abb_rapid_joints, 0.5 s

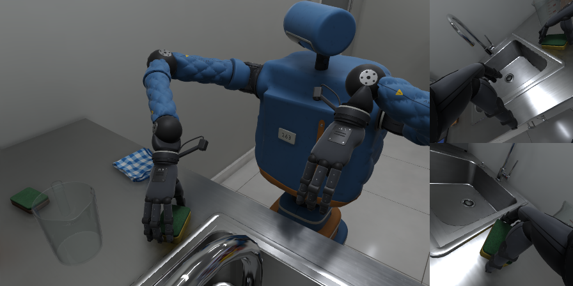R joints -61 146 62 94 82 -33 48, 633 -96 26, 1 19 -98, 91 41 9, 96, tips 16 -13 122, 29 104 124, 6 107 125, -18 107 121. L joints 109 47 -68 127 76 -102 75, 472 175 165, 0 0 -100, -100 0 0, 96, tips 17 13 122, 29 -106 123, 6 -107 125, -18 -107 121. Torso joints 271. Camera 994 329 563, -67 -55 -51, -63 78 -1
T_ROB_R: MoveAbsJ [-61.1,146.3,62.1,94.5,82.3,-33.3,48.1], vmax, fine, tool0;
T_ROB_R: g_MoveTo 96.0;
T_ROB_R: Set_thumb [16.4,-13.0,121.7];
T_ROB_R: Set_index [28.9,104.4,124.0];
T_ROB_R: Set_middle [5.6,106.6,124.8];
T_ROB_R: Set_ring [-18.0,107.2,121.5];
T_ROB_L: MoveAbsJ [109.0,46.8,-68.2,127.0,76.1,-102.0,75.2], vmax, fine, tool0;
T_ROB_L: g_MoveTo 96.0;
T_ROB_L: Set_thumb [16.9,12.6,122.0];
T_ROB_L: Set_index [29.1,-106.0,123.5];
T_ROB_L: Set_middle [5.6,-106.9,124.6];
T_ROB_L: Set_ring [-18.0,-107.0,121.0];
Set_torso [271.4];

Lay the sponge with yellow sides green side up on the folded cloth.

T_ROB_R: MoveAbsJ [-61.4,146.4,61.7,94.6,81.4,-32.9,48.8], vmax, fine, tool0;
T_ROB_R: Set_thumb [17.5,-12.3,121.6];
T_ROB_R: Set_index [28.9,107.6,123.0];
T_ROB_R: Set_middle [5.6,106.8,124.8];
T_ROB_R: Set_ring [-17.8,106.4,121.5];
T_ROB_L: MoveAbsJ [109.2,46.8,-68.1,126.9,76.2,-102.1,75.1], vmax, fine, tool0;
